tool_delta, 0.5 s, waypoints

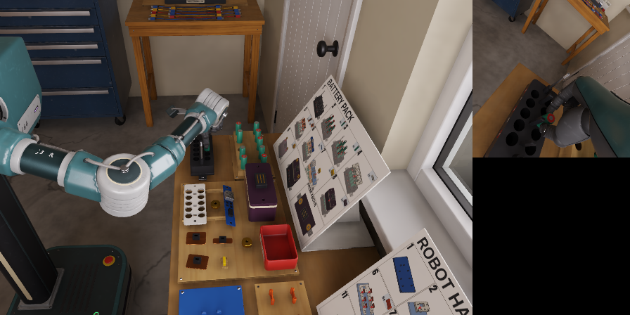R -77 694 879, -1 100 0, -9 0 100, 7, tips 15 31 125, 16 62 126, 7 45 63, -10 43 56, -22 42 51. Camera 758, 2 65 76, 100 -2 0

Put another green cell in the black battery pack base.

R500500500500500500507t500494500i499504500m500500504r500499504l500498504
